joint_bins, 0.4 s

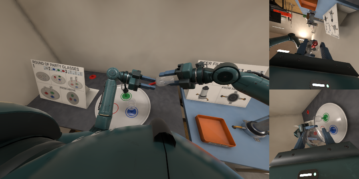R joints 70 54 -73 118 92 -39 61, 456 -50 302, 28 80 -53, 5 -57 -82, 53. L joints 18 -6 1 104 73 -93 121, 446 1 265, 8 -98 -18, 100 8 0, 44. Torso joints 476. Base. Camera 105 18 601, 64 15 -76, 23 -97 0

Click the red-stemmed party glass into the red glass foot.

128 128 128 128 128 128 128 104 128 135 136 131 137 121 130 101 128 128 128 128
